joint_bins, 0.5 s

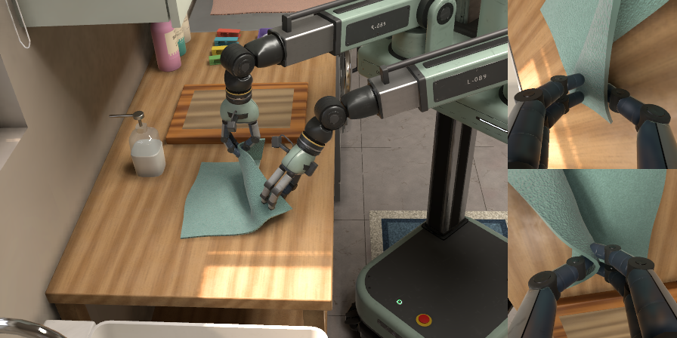R joints 7 94 115 -3 -90 42, 598 -255 104, 5 -6 -100, 66 -75 8, 0, tips 0 -5 146, 12 4 147, -12 4 147. L joints -28 82 68 -9 -44 44, 627 -103 50, 59 -18 -79, -80 -26 -54, 17, tips 0 17 145, 12 -17 147, -12 -17 147. Torso joints 682. Camera 1302 800 1051, -45 -64 -62, -77 63 -9

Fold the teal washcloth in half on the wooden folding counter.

128 128 128 128 128 128 0 128 128 128 128 128 128 128 128 128 127 127 124 127 129 130 0 128 122 128 128 134 128 128 134 128 128
